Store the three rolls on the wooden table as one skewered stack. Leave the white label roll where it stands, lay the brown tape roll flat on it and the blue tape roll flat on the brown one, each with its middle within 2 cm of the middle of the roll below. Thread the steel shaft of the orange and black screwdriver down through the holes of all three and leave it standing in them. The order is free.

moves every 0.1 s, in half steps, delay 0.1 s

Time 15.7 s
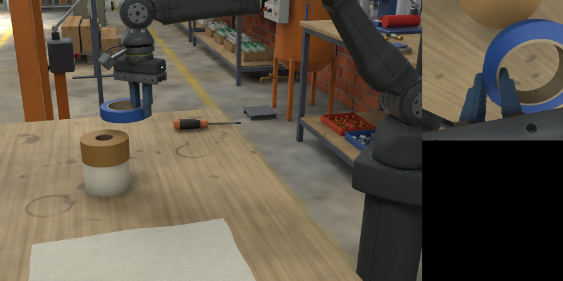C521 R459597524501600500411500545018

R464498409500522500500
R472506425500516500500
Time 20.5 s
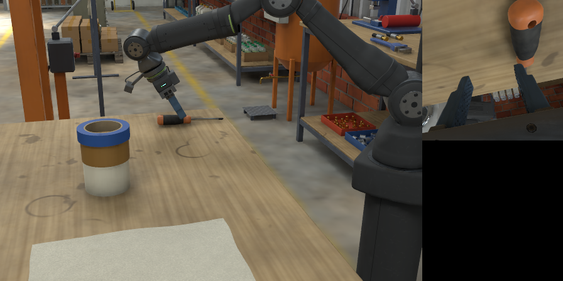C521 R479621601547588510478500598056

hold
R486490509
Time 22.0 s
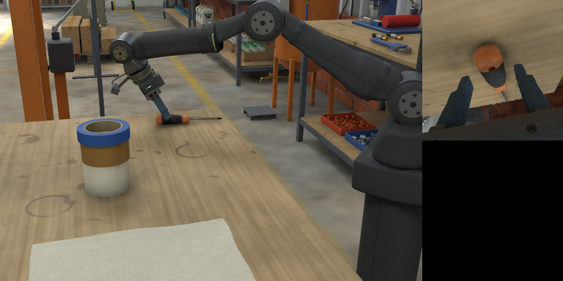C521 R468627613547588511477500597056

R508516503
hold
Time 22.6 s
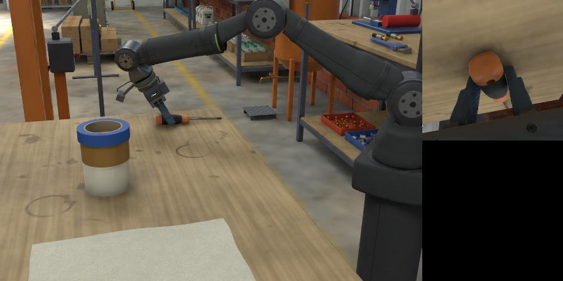C521 R470631613546588511477500597033

R500500500500500500490
R500500500500500500490
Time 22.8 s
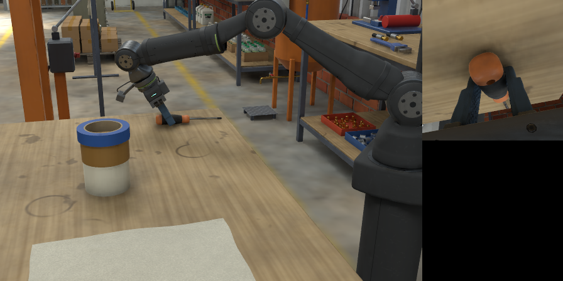C521 R470631613547588511477500597033

hold
hold
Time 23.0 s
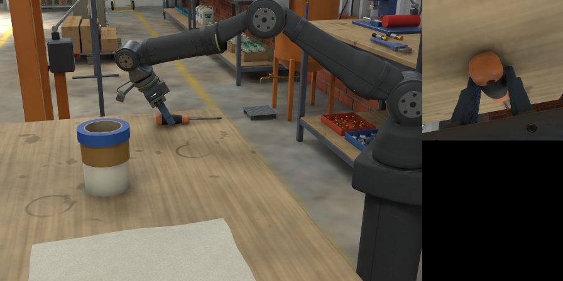C521 R470631613547588511477500597033

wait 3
R497474490498498503500
R495448481496496509500
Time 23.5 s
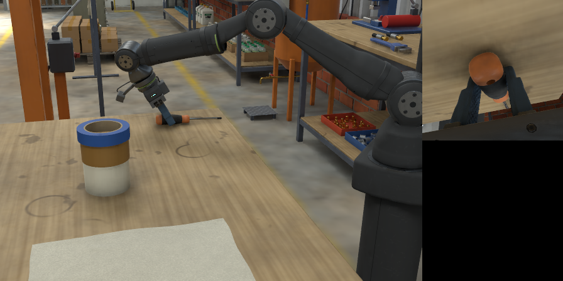C521 R470631613547588511477500597033

R488430463491494518500
R482426448486492525500
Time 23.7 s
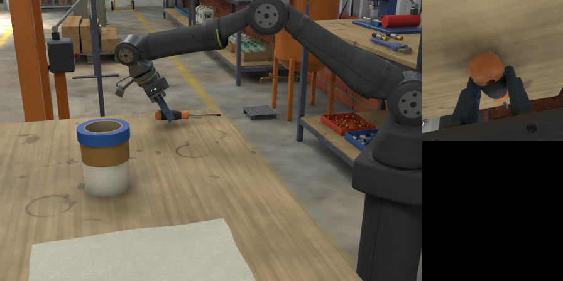C521 R470628612545589510476501597033

R477422435484492531500
R477428432483492532500
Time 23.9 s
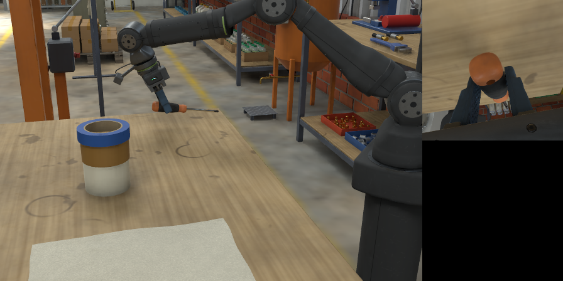C521 R468620607537592508474503596033

R478430427483490529500
R477430425483490529500
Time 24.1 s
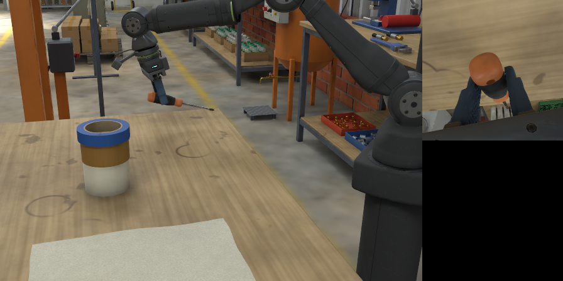C521 R465610598523597502469506595033

R476436423484490531500
R475434421483492532500
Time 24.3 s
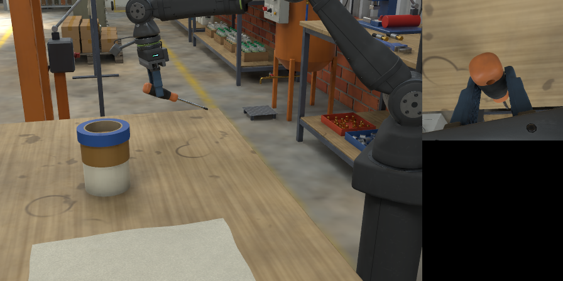C521 R463602590512599496464508593033

R475434418483490532500
R475436421483490532500
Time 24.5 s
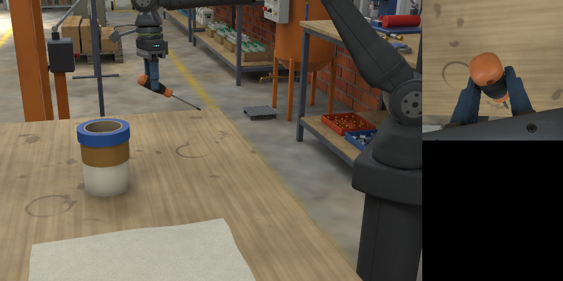C521 R460595581500599490460509591033

R475438421481492531500
R475436418481490531500
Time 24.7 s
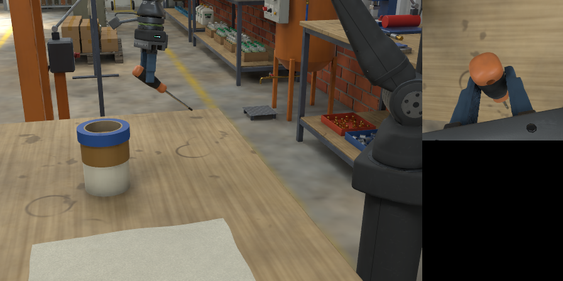C521 R457588572488598483455510589033

R475438418484490531500
R476438413484490531500
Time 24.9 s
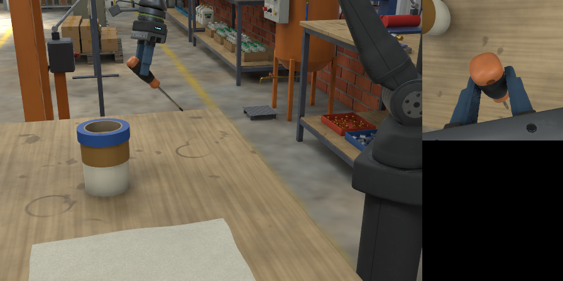C521 R455581563478594476451511586033

R476440413483490532500
R476440413483490532500
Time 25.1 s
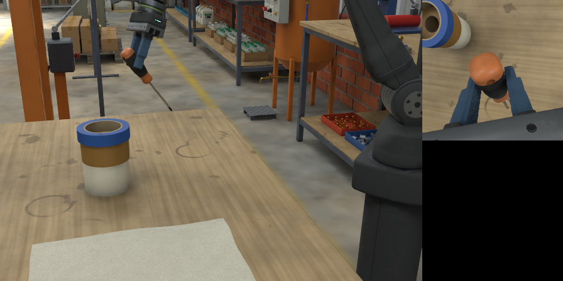C521 R452574553468590469446510584033

R474442412483492532500
R475444411481490531500
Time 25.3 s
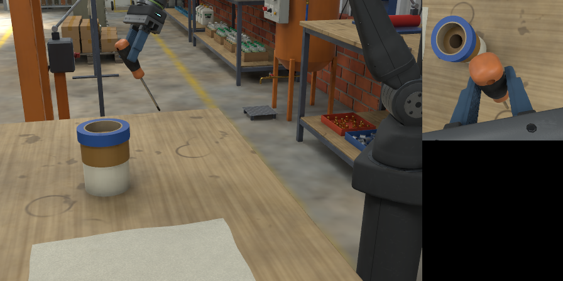C521 R449568544459583462442508581033

R475446411483490532500
R475448408483490532500
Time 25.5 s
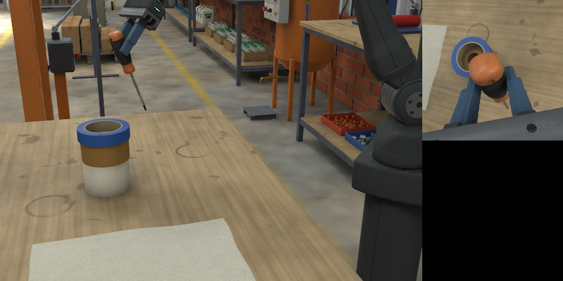C521 R447562534451575455439507579033

R476452406483490532500
R476462409484492531500
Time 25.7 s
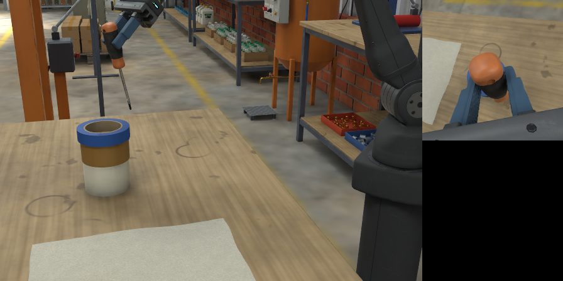C521 R444556523444565449435504576033

R480488424489494517500
R487512445495498506500
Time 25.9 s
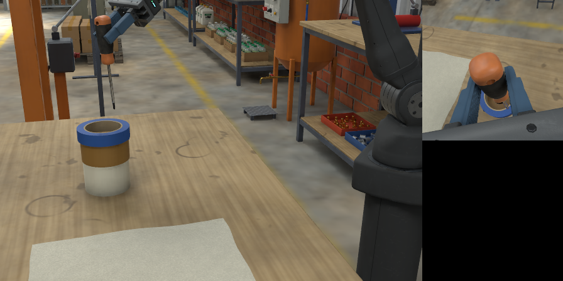C521 R442551514439555443432501574033

R493514472499500502500
hold
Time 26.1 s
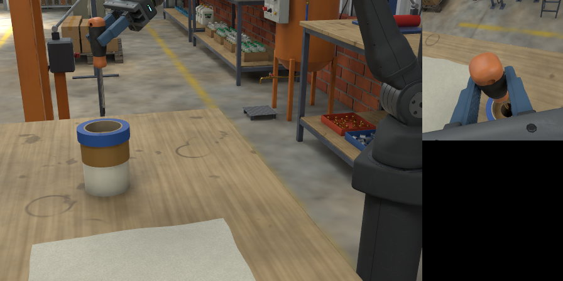C521 R440552507438553442432501573033

hold
hold
